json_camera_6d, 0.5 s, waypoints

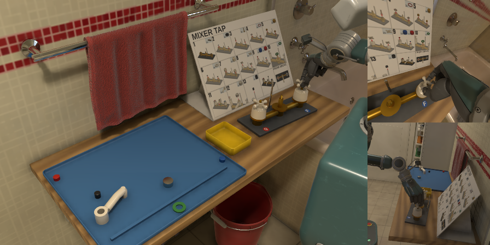R 410 -141 1234, -28 74 61, 19 -58 79, 8, tips 15 30 124, 15 63 125, 7 44 67, -10 42 60, -21 41 54. Base. Camera 698, 1 -82 -57
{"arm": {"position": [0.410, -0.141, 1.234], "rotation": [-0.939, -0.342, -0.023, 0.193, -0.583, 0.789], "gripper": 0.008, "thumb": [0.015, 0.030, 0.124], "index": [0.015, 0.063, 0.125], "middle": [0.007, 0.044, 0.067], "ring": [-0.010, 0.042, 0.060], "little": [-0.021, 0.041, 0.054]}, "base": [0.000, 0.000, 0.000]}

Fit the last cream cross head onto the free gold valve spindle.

{"arm": {"position": [0.410, -0.136, 1.238], "rotation": [-0.939, -0.342, -0.023, 0.193, -0.583, 0.789], "gripper": 0.000, "thumb": [0.015, 0.034, 0.123], "index": [0.016, 0.059, 0.124], "middle": [0.007, 0.044, 0.066], "ring": [-0.010, 0.042, 0.059], "little": [-0.021, 0.041, 0.054]}, "base": [0.000, 0.000, 0.001]}
